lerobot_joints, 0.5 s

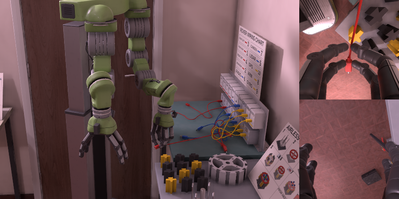R joints 63 4 83 29 109 160 43, 297 -617 265, 0 0 -100, 100 7 0, 126, tips 18 -74 147, 18 74 147, -18 74 147, -18 -74 147. L joints -51 -2 54 54 52 -129 -103, 357 -181 105, -4 -10 -99, 93 -37 0, 3, tips 18 10 146, 18 -9 147, -18 -12 147, -18 12 147. Torso joints 803. Base. Camera 847 -1629 918, -33 87 -37, 93 36 1
{"right_j1.pos": 62.8, "right_j2.pos": 4.4, "right_j3.pos": 83.4, "right_j4.pos": 29.2, "right_j5.pos": 109.5, "right_j6.pos": 159.9, "right_j7.pos": 42.6, "right_grip.pos": 100, "right_thumb_x.pos": 18.4, "right_thumb_y.pos": -73.8, "right_thumb_z.pos": 146.7, "right_index_x.pos": 18.4, "right_index_y.pos": 73.7, "right_index_z.pos": 146.7, "right_middle_x.pos": -18.4, "right_middle_y.pos": 73.7, "right_middle_z.pos": 146.7, "right_ring_x.pos": -18.4, "right_ring_y.pos": -73.7, "right_ring_z.pos": 146.7, "left_j1.pos": -50.9, "left_j2.pos": -1.9, "left_j3.pos": 54.0, "left_j4.pos": 53.8, "left_j5.pos": 51.9, "left_j6.pos": -129.0, "left_j7.pos": -103.1, "left_grip.pos": 2, "left_thumb_x.pos": 18.3, "left_thumb_y.pos": 9.7, "left_thumb_z.pos": 146.4, "left_index_x.pos": 18.4, "left_index_y.pos": -9.1, "left_index_z.pos": 146.6, "left_middle_x.pos": -18.4, "left_middle_y.pos": -12.3, "left_middle_z.pos": 147.3, "left_ring_x.pos": -18.4, "left_ring_y.pos": 12.1, "left_ring_z.pos": 147.3, "t1.pos": 803.3, "forward.pos": 0.0, "left.pos": 0.0, "turn_left.pos": 0.0}

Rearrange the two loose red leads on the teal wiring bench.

{"right_j1.pos": 62.9, "right_j2.pos": 4.5, "right_j3.pos": 83.3, "right_j4.pos": 29.1, "right_j5.pos": 109.6, "right_j6.pos": 159.9, "right_j7.pos": 42.6, "right_grip.pos": 100, "right_thumb_x.pos": 18.4, "right_thumb_y.pos": -73.8, "right_thumb_z.pos": 146.7, "right_index_x.pos": 18.4, "right_index_y.pos": 73.6, "right_index_z.pos": 146.7, "right_middle_x.pos": -18.4, "right_middle_y.pos": 73.6, "right_middle_z.pos": 146.7, "right_ring_x.pos": -18.4, "right_ring_y.pos": -73.6, "right_ring_z.pos": 146.7, "left_j1.pos": -53.3, "left_j2.pos": 1.3, "left_j3.pos": 53.0, "left_j4.pos": 51.5, "left_j5.pos": 51.2, "left_j6.pos": -127.4, "left_j7.pos": -100.8, "left_grip.pos": 2, "left_thumb_x.pos": 18.3, "left_thumb_y.pos": 8.8, "left_thumb_z.pos": 146.4, "left_index_x.pos": 18.4, "left_index_y.pos": -9.4, "left_index_z.pos": 147.1, "left_middle_x.pos": -18.4, "left_middle_y.pos": 10.9, "left_middle_z.pos": 136.4, "left_ring_x.pos": -18.4, "left_ring_y.pos": -9.9, "left_ring_z.pos": 137.3, "t1.pos": 803.3, "forward.pos": 0.0, "left.pos": 0.0, "turn_left.pos": 0.0}
